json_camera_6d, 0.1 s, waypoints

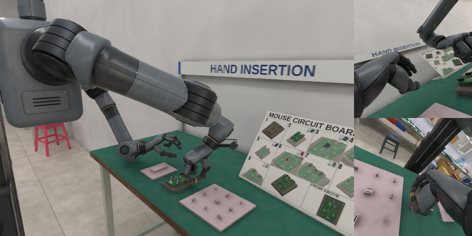R 64 229 820, -6 98 18, -94 0 -34, 0, tips 17 33 108, 25 55 109, 6 44 71, -13 41 63. L -4 143 991, 88 47 7, -47 88 10, 26, tips 17 -26 124, 25 -68 125, 6 -68 124, -13 -41 66. Base. Camera 460, 0 -97 -24
{"right": {"position": [0.064, 0.229, 0.820], "rotation": [0.334, 0.194, -0.923, -0.941, 0.004, -0.339], "gripper": 0.000, "thumb": [0.017, 0.033, 0.108], "index": [0.025, 0.055, 0.109], "middle": [0.006, 0.044, 0.071], "ring": [-0.013, 0.041, 0.063]}, "left": {"position": [-0.004, 0.143, 0.991], "rotation": [0.015, 0.116, -0.993, -0.472, 0.877, 0.095], "gripper": 0.026, "thumb": [0.017, -0.026, 0.124], "index": [0.025, -0.068, 0.125], "middle": [0.006, -0.068, 0.124], "ring": [-0.013, -0.041, 0.066]}, "base": [0.000, 0.000, 0.000]}

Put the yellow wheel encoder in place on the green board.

{"right": {"position": [0.019, 0.221, 0.875], "rotation": [0.349, 0.194, -0.917, -0.935, 0.010, -0.354], "gripper": 0.000, "thumb": [0.017, 0.035, 0.107], "index": [0.025, 0.053, 0.108], "middle": [0.006, 0.044, 0.071], "ring": [-0.013, 0.040, 0.064]}, "left": {"position": [-0.005, 0.143, 0.992], "rotation": [0.017, 0.114, -0.993, -0.470, 0.878, 0.093], "gripper": 0.026, "thumb": [0.017, -0.026, 0.124], "index": [0.025, -0.068, 0.125], "middle": [0.006, -0.068, 0.125], "ring": [-0.013, -0.041, 0.066]}, "base": [0.000, 0.000, 0.000]}
